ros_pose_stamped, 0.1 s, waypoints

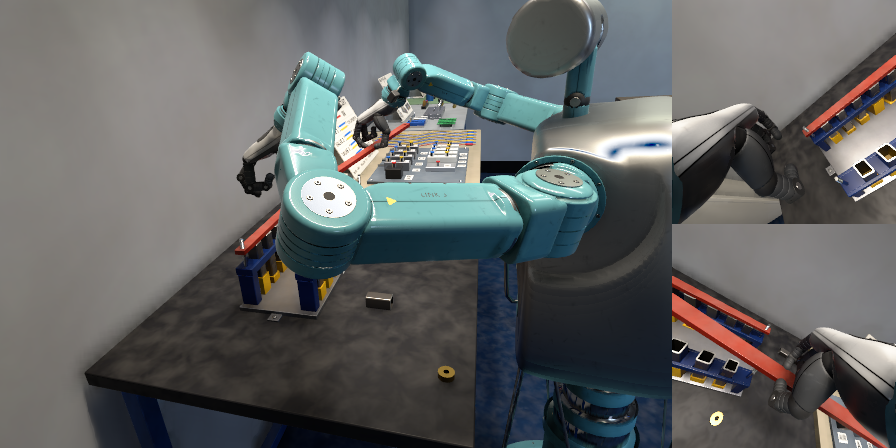R 597 -167 222, -1 6 -100, 100 -1 -1, 9, tips 16 30 107, 18 62 108, 6 45 62. L 524 297 252, 1 0 -100, -94 -34 -1, 28, tips 16 -17 107, 17 -76 108, 6 -44 74. Base. Camera 4 811 502, 55 -74 -39, -82 -57 -8
right_pose: {position: {x: 0.5974, y: -0.1668, z: 0.2215}, orientation: {x: -0.710, y: -0.703, z: -0.019, w: 0.027}}
right_gripper: {position: 0.0088}
right_thumb: {thumb_x: 0.0164, thumb_y: 0.0299, thumb_z: 0.1070}
right_index: {index_x: 0.0177, index_y: 0.0623, index_z: 0.1085}
right_middle: {middle_x: 0.0064, middle_y: 0.0450, middle_z: 0.0625}
left_pose: {position: {x: 0.5243, y: 0.2968, z: 0.2515}, orientation: {x: -0.819, y: 0.574, z: -0.002, w: 0.002}}
left_gripper: {position: 0.0280}
left_thumb: {thumb_x: 0.0157, thumb_y: -0.0169, thumb_z: 0.1066}
left_index: {index_x: 0.0166, index_y: -0.0762, index_z: 0.1075}
left_middle: {middle_x: 0.0063, middle_y: -0.0437, middle_z: 0.0743}
base: {forward: 0.0000, left: 0.0000, turn_left: 0.000}

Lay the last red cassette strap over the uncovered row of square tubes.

right_pose: {position: {x: 0.5968, y: -0.1674, z: 0.2223}, orientation: {x: -0.710, y: -0.703, z: -0.020, w: 0.026}}
right_gripper: {position: 0.0000}
right_thumb: {thumb_x: 0.0162, thumb_y: 0.0378, thumb_z: 0.1030}
right_index: {index_x: 0.0201, index_y: 0.0522, index_z: 0.1034}
right_middle: {middle_x: 0.0064, middle_y: 0.0450, middle_z: 0.0633}
left_pose: {position: {x: 0.5235, y: 0.2965, z: 0.2522}, orientation: {x: -0.820, y: 0.573, z: -0.003, w: 0.000}}
left_thumb: {thumb_x: 0.0161, thumb_y: -0.0173, thumb_z: 0.1065}
left_index: {index_x: 0.0167, index_y: -0.0763, index_z: 0.1075}
left_middle: {middle_x: 0.0064, middle_y: -0.0437, middle_z: 0.0736}
base: {forward: -0.0373, left: 0.0318, turn_left: 0.212}
